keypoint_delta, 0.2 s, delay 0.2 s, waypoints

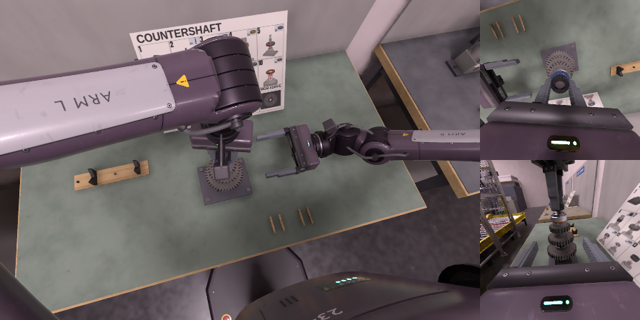R 91 562 222, -98 8 -20, -20 0 98, 90. L -14 498 200, 0 100 0, -100 0 6, 34. Base. Camera 1577, 4 94 35, 100 -5 0

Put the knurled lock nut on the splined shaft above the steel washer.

R500499500500502500500502500 L500504498534500499466500503 B500500500
